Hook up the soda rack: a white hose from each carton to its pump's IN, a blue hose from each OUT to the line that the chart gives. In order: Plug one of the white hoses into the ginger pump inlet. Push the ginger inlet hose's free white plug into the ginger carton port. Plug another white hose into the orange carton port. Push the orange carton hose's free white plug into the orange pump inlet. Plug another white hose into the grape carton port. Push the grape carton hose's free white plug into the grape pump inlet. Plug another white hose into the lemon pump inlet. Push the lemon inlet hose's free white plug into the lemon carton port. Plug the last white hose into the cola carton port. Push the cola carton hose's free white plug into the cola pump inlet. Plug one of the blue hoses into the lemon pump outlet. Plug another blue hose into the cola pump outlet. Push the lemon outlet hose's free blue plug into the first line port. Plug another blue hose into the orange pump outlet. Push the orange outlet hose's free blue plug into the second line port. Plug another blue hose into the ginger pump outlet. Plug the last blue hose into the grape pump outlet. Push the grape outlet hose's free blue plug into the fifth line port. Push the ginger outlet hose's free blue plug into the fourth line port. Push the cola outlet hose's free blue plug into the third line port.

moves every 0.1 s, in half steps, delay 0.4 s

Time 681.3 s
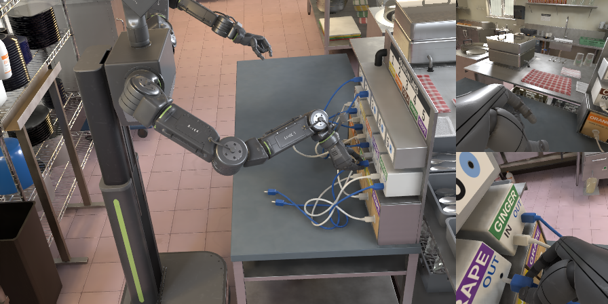C534 R581746588576559528498545411004t511527604i513550605m506537553r492536547l482535543e481714564 L517713731544571444422499438015t513480604i513441605m505464563r492466555l482467550e416652768

hold
hold
hold
hold
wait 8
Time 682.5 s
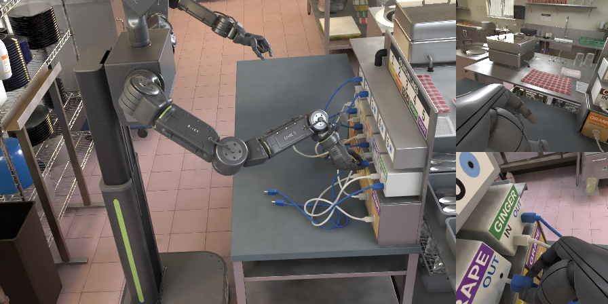C534 R581746588576559528498545411004t511527604i513550605m506537553r492536547l482535543e481714564 L517713731544571444422499438015t513480604i513441605m505464563r492466555l482467550e416652768

hold
hold
hold
hold
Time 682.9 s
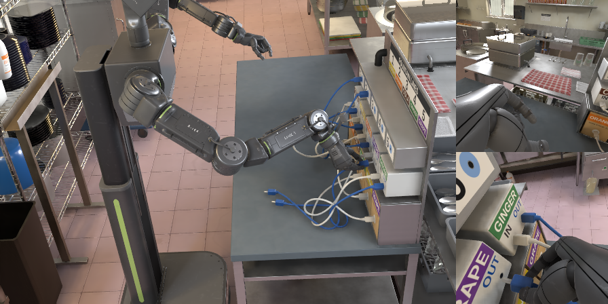C534 R581746588576559528498545411004t511527604i513550605m506537553r492536547l482535543e481714564 L517713731544571444422499438015t513480604i513441605m505464563r492466555l482467550e416652768

hold
hold
hold
hold
